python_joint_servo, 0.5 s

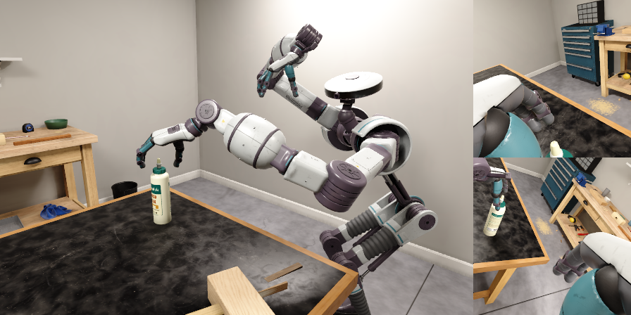R joints 158 20 -63 112 -85 115 -88, 503 76 437, 0 0 -100, 100 0 0, 119, tips 21 -13 152, 30 130 154, 6 130 155. L joints 121 55 -62 87 60 -67 59, 949 369 230, 31 -29 -90, -91 -38 -19, 96, tips 22 0 153, 30 -116 155, 5 -117 154. Torso joints 281. Camera 721 1397 557, -3 -96 -29, -100 3 1
right.servo_j([2.753, 0.347, -1.101, 1.951, -1.488, 2.010, -1.541])
right.gripper.move(0.119)
right.move_thumb(0.021, -0.013, 0.152)
right.move_index(0.030, 0.130, 0.154)
right.move_middle(0.006, 0.130, 0.155)
left.servo_j([2.104, 0.955, -1.074, 1.519, 1.039, -1.171, 1.024])
left.gripper.move(0.096)
left.move_thumb(0.022, 0.000, 0.153)
left.move_index(0.030, -0.116, 0.155)
left.move_middle(0.005, -0.117, 0.154)
torso.move(0.281)

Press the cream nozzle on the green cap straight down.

left.servo_j([2.200, 0.909, -1.133, 1.554, 0.866, -1.302, 0.928])
left.gripper.move(0.097)
left.move_index(0.030, -0.117, 0.154)
